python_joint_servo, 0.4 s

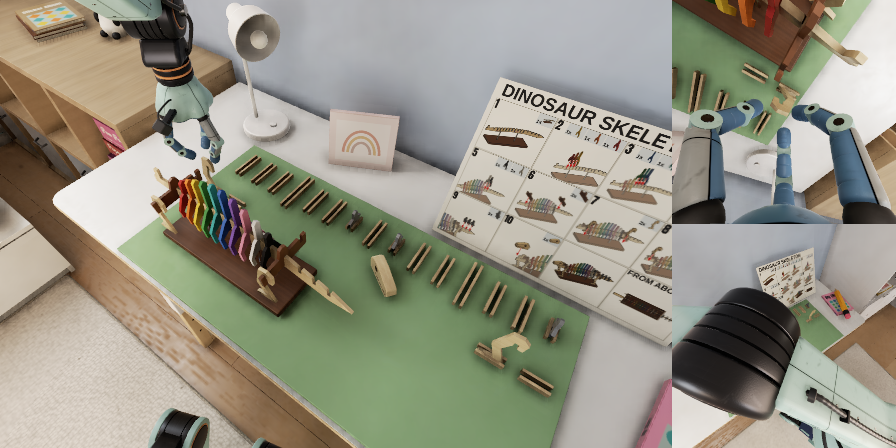R joints -16 38 80 -4 51 -53, 538 163 127, 0 0 -100, 32 95 0, 34, tips 0 -35 147, 17 9 147, -17 10 147. Torso joints 168. Base. Camera 69 -253 600, 60 18 -78, 29 -96 0
arm.servo_j([-0.284, 0.669, 1.395, -0.070, 0.897, -0.927])
arm.gripper.move(0.034)
arm.move_thumb(0.000, -0.035, 0.147)
arm.move_index(0.017, 0.009, 0.147)
arm.move_middle(-0.017, 0.010, 0.147)
torso.move(0.168)
base.move(0.000, 0.000, 0.000)

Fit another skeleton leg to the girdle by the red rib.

arm.servo_j([-0.283, 0.678, 1.404, -0.065, 0.875, -0.930])
